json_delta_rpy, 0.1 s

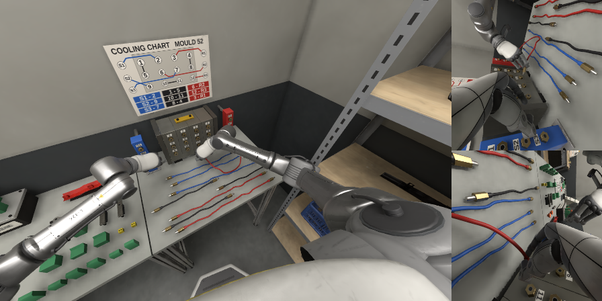R 713 -79 76, 64 12 -76, -36 92 -16, 0, tips 18 40 122, 19 63 124, 7 47 72, -11 45 64. L 659 156 146, 63 12 -77, -19 98 0, 12, tips 16 -31 122, 18 -71 124, 7 -47 80, -11 -43 71. Base. Camera 132 -25 712, 65 -22 -73, -32 -95 0

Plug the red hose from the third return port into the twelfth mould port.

{"right": {"position": {"x": 3.8, "y": -12.2, "z": 0.1}, "rotation": {"roll": -1.3, "pitch": -0.6, "yaw": -1.5}}}
